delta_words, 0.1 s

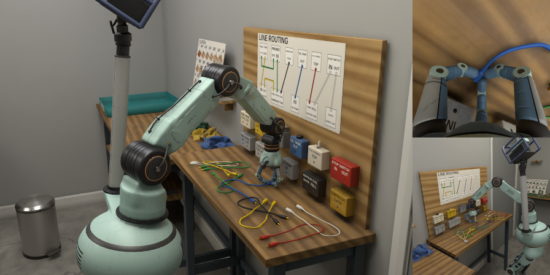R 246 713 1640, 0 100 0, -50 0 87, 11, tips 0 -15 131, 11 7 131, -11 8 131. Base. Camera 714, -1 29 96, 100 2 0

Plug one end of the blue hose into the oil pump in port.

R right 0 close 11t500505497i497494497m500497499
